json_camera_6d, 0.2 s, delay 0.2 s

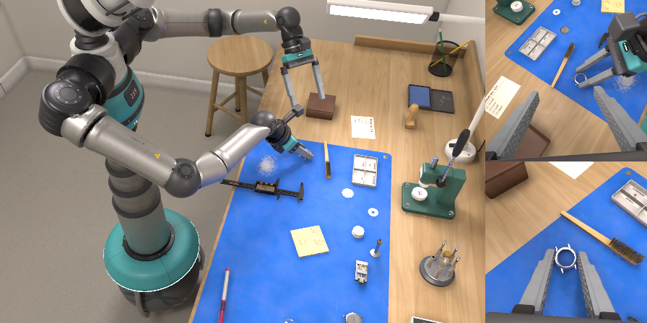R 183 -30 1310, 57 29 77, 48 64 -60, 33. L 187 -178 1277, 27 94 19, -91 32 -27, 80. Camera 967, -1 -67 -74
{"right": {"position": [0.183, -0.030, 1.310], "rotation": [0.670, -0.707, -0.227, 0.476, 0.643, -0.600], "gripper": 0.033}, "left": {"position": [0.187, -0.178, 1.277], "rotation": [0.318, 0.102, -0.943, -0.909, 0.316, -0.273], "gripper": 0.080}}

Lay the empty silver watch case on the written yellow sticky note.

{"right": {"position": [0.183, -0.044, 1.295], "rotation": [0.670, -0.707, -0.227, 0.475, 0.643, -0.600], "gripper": 0.027}, "left": {"position": [0.187, -0.178, 1.277], "rotation": [0.318, 0.102, -0.943, -0.909, 0.316, -0.273], "gripper": 0.080}}
